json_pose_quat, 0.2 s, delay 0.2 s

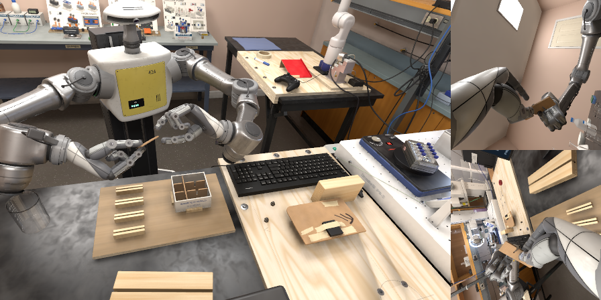R 636 -256 256, 6 99 16, 62 9 -78, 0, tips 17 43 134, 18 57 136, 7 49 68, -11 47 60. L 638 -189 274, -5 -98 -17, 62 11 -78, 8, tips 16 -33 134, 17 -68 135, 7 -47 80, -11 -43 71. Base. Camera 1118 -436 657, -56 55 -62, 64 76 9
{"right": {"position": [0.636, -0.256, 0.256], "rotation": [0.714, -0.618, -0.191, -0.266], "gripper": 0.000, "thumb": [0.017, 0.043, 0.134], "index": [0.018, 0.057, 0.136], "middle": [0.007, 0.049, 0.068], "ring": [-0.011, 0.047, 0.060]}, "left": {"position": [0.638, -0.189, 0.274], "rotation": [0.193, 0.265, 0.718, -0.614], "gripper": 0.008, "thumb": [0.016, -0.033, 0.134], "index": [0.017, -0.068, 0.135], "middle": [0.007, -0.047, 0.080], "ring": [-0.011, -0.043, 0.071]}, "base": [0.000, 0.000, 0.000]}

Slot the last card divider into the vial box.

{"right": {"position": [0.636, -0.255, 0.256], "thumb": [0.018, 0.055, 0.130], "index": [0.020, 0.045, 0.131]}, "left": {"position": [0.638, -0.194, 0.273], "gripper": 0.006, "thumb": [0.016, -0.036, 0.134], "index": [0.017, -0.065, 0.135], "ring": [-0.011, -0.044, 0.071]}}
